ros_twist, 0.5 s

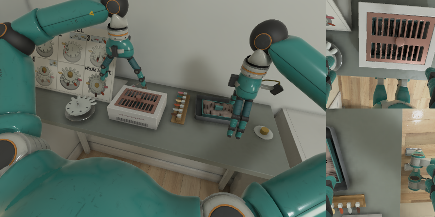R 421 -245 961, 0 0 -100, -100 -3 0, 126, tips 0 -75 146, 12 74 146, -12 74 146. L 465 141 975, 0 0 -100, 5 -100 0, 126, tips 0 75 146, 12 -74 147, -12 -74 146. Base. Camera -19 -130 1326, 73 17 -67, 28 -96 6

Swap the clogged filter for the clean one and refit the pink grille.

right_twist: {linear: {x: -0.026, y: 0.000, z: 0.012}, angular: {x: 0.00, y: 0.00, z: 0.00}}
right_gripper: {position: 0.126}
right_thumb: {thumb_x: 0.000, thumb_y: 0.000, thumb_z: 0.000}
right_index: {index_x: 0.000, index_y: 0.000, index_z: 0.000}
right_middle: {middle_x: 0.000, middle_y: 0.000, middle_z: 0.000}
left_twist: {linear: {x: -0.043, y: 0.049, z: 0.018}, angular: {x: 0.00, y: 0.00, z: 0.00}}
left_gripper: {position: 0.126}
left_thumb: {thumb_x: 0.000, thumb_y: 0.000, thumb_z: 0.000}
left_index: {index_x: 0.000, index_y: 0.000, index_z: 0.000}
left_middle: {middle_x: 0.000, middle_y: 0.000, middle_z: 0.000}
cmd_vel: {linear: {x: 0.000, y: 0.000}, angular: {z: 0.000}}
